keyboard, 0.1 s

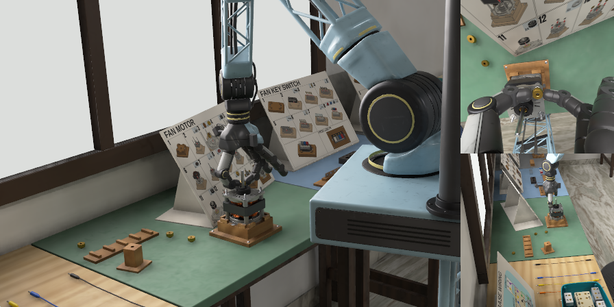R -1 604 1726, 0 100 0, 78 0 63, 17, tips 0 -21 158, 30 121 160, 0 20 160, -30 125 157. Base. Camera 1524, -2 29 96, 100 6 0

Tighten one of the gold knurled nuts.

> e9 x17 thumb 0 3 -1 index 0 -4 3 middle 0 -4 -1 ring 0 -5 4
